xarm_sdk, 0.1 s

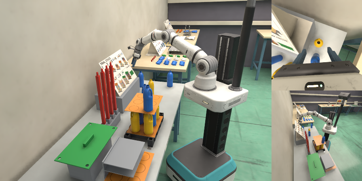R 208 -759 237, 34 -15 -93, -41 -91 -1, 74. Base. Camera 1151 886 868, -45 -78 -43, -85 52 -5
arm.set_servo_cartesian([208.3, -758.7, 236.7, -179.6, -21.8, -24.6])
arm.set_gripper_position(575)
base.move(0.0, 0.0, 0.0)

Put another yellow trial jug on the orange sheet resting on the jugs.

arm.set_servo_cartesian([228.8, -778.9, 210.4, -180.3, -21.9, -26.2])
